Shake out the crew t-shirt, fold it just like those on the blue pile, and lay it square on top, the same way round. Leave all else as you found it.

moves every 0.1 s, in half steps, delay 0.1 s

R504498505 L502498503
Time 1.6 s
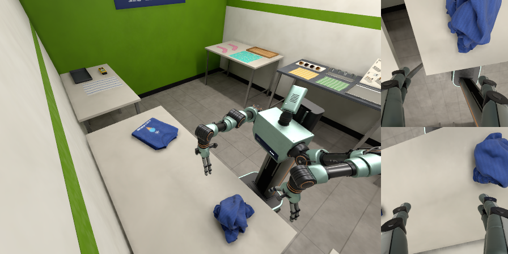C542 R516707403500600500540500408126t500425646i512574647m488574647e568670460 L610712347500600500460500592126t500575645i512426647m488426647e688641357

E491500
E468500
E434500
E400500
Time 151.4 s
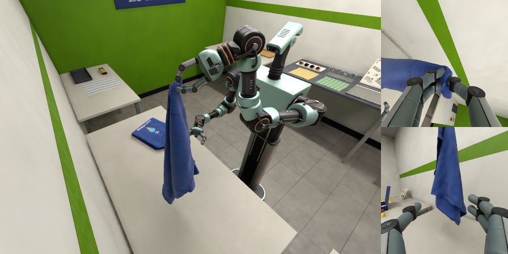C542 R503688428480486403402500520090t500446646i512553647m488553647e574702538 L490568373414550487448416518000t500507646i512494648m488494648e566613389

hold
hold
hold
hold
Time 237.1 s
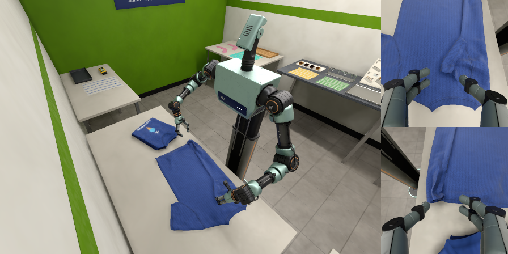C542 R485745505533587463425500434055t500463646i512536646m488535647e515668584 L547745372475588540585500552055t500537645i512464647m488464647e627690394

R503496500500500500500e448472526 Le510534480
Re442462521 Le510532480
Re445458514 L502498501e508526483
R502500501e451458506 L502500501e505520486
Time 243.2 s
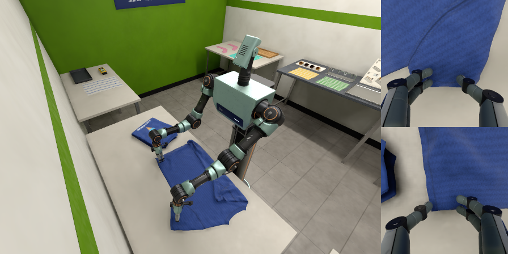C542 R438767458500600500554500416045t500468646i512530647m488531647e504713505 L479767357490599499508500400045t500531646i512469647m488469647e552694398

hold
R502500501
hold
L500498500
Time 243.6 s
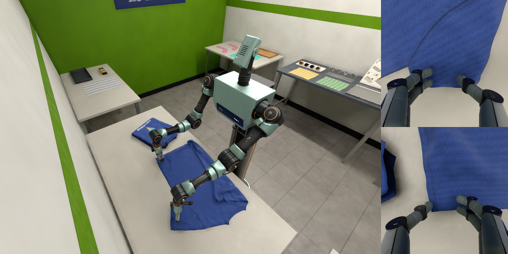C542 R438767458500600500554500416045t500468646i512530647m488531647e504713505 L479767357490599499508500400045t500531646i512469647m488469647e552693398

R503502500 L496500499
R504506498 L490502500
R505508496 L487502500
R505506496 L490502500
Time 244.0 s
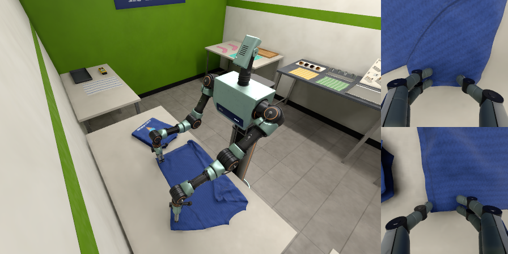C542 R439768458500600500554500416045t500468646i512530647m488531647e504713504 L477768357490599499508500400045t500531646i512469647m488469647e549689396

R504506498 L496504499
R503506500 L502504501
R503506500 L503504502
R503506500 L503504502
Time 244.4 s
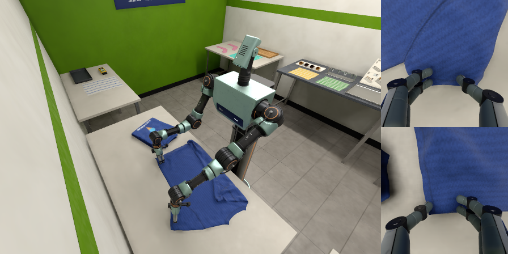C542 R439770458500600500554500416045t500468646i512530647m488531647e504713504 L476770356490599499508500400045t500531646i512469647m488469647e547686395

hold
R502500501
L504496501
hold
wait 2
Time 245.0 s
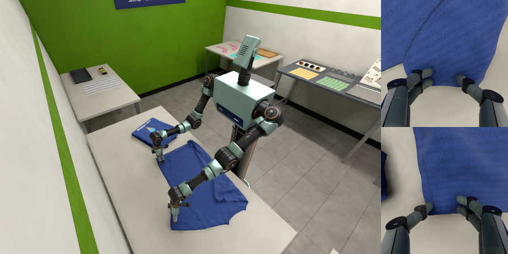C542 R439770457500600500554500416045t500468646i512530647m488531647e504713504 L476770356490599499508500400045t500531646i512469647m488469647e547685395

L505496504
R503498502 L506494505
hold
hold
hold
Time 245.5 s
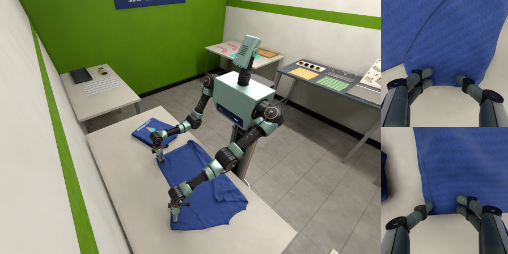C542 R439770458500600500554500416045t500468646i512530647m488531647e505713504 L476770357490599499508500400045t500531646i512469647m488469647e548687395

L502498501
R502500501 L502500501
R502504501 L504502501
R502506501 L506504502
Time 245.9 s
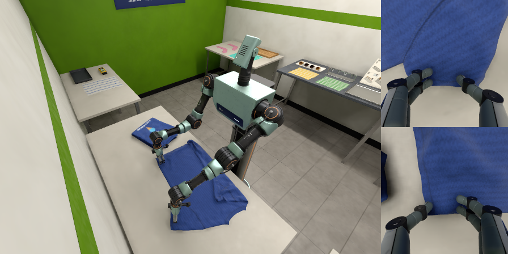C542 R439771458500600500554500416045t500468646i512530647m488531647e505713504 L476771356490599499508500400045t500531646i512469647m488469647e547685395

R503506500 L504504501
L503506502i500501500
R502504501501500498500m500499500
Rt500501499
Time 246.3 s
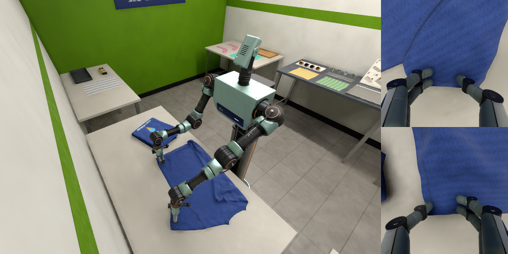C542 R439771457499600500554500416045t500468646i512530646m488530647e504713504 L475771357490599500508500400045t500531646i512470646m488469647e545682393

R502506501t500502499 Lt500499500m500501500
R503506500t500508498i500495499m500494499 Lt500492498i500505499m500506498
R503504500t500515497i500489498m500489498 Lt500484496i500511498m500513497
R504504498t500524492i500481495m500481495 L506506502t500475491i500519495m500520494
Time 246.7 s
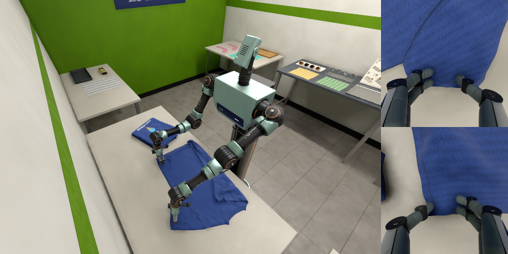C542 R439771457500600500554500416033t500475644i512526646m488526646e504713504 L475771357490599500508501400033t500525644i512474645m488475645e545681393

R504504498t500527489i500477493m500477493 Lt500473489i500522494m500522493
R506502499t500518493i500483495m500483495 Lt500482493i500517496m500516496
R506500499t500505500i500493499m500492499 L504500501t500495500i500508500m500506500
R504500498t500499503i500498501m500498501 L506500502t500502504i500502502m500501502
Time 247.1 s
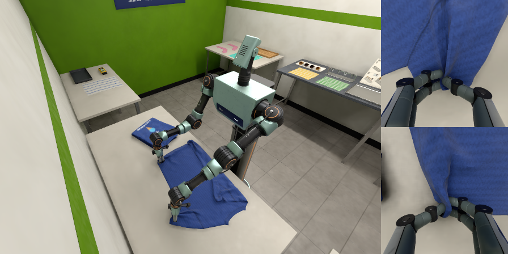C542 R440772457500600500554500416000t500494639i512511642m488511643e505713503 L475772356490599499508500400000t500505638i512489642m488491642e545681393

R502502497t500497503i500499501m500499501 L506502502t500504504i500501502m500500502
R504504495t500495503i500502502m500502502 L506504502t500506504i500498502m500497502
Rt500492504i500505503m500505503 Lt500509504i500494503m500494503
R505506496t500490504i500507503m500508503 Lt500511504i500492504m500492503
